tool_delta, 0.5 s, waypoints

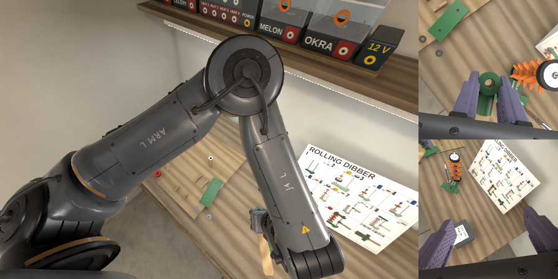R 535 286 -210, -9 69 72, 85 -32 42, 94. L 159 588 152, -1 91 42, 100 0 3, 27. Base. Camera 839, 0 79 61, 100 0 0

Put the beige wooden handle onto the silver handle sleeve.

R500500500 L446567464495500511487 B500500500
